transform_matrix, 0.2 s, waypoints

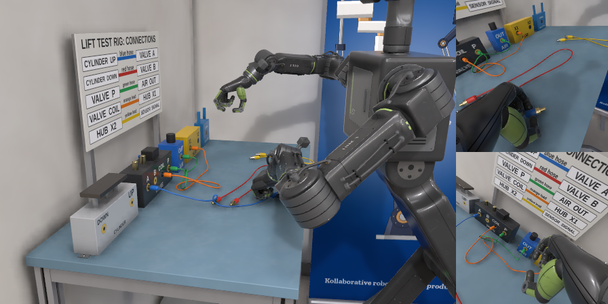R 437 -346 202, 13 21 -97, 99 0 14, 11, tips 18 29 106, 17 66 108, 6 43 74, -10 40 66, -21 39 60. L 297 -93 -4, -29 -31 -91, -73 69 0, 4, tips 18 -33 106, 18 -61 108, 6 -43 74, -10 -40 66, -22 -39 60. Base. Camera 427 1065 487, 1 -96 -29, -100 -1 0
right matrix: -0.029 0.990 0.135 0.437 0.977 0.000 0.211 -0.346 0.209 0.138 -0.968 0.202; gripper: 0.011; thumb: 0.018 0.029 0.106; index: 0.017 0.066 0.108; middle: 0.006 0.043 0.074; ring: -0.010 0.040 0.066; little: -0.021 0.039 0.060
left matrix: -0.624 -0.726 -0.289 0.297 -0.656 0.688 -0.310 -0.093 0.424 -0.004 -0.905 -0.004; gripper: 0.004; thumb: 0.018 -0.033 0.106; index: 0.018 -0.061 0.108; middle: 0.006 -0.043 0.074; ring: -0.010 -0.040 0.066; little: -0.022 -0.039 0.060
base: 0.000 0.000 0.000

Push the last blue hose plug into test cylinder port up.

right matrix: -0.029 0.990 0.135 0.437 0.978 0.000 0.211 -0.346 0.208 0.138 -0.968 0.202; index: 0.017 0.066 0.107; middle: 0.006 0.044 0.074; little: -0.022 0.039 0.059
left matrix: -0.623 -0.726 -0.292 0.297 -0.658 0.688 -0.307 -0.092 0.423 0.001 -0.906 -0.008; gripper: 0.001; thumb: 0.018 -0.033 0.107; index: 0.019 -0.057 0.108; middle: 0.006 -0.044 0.074; ring: -0.010 -0.040 0.067
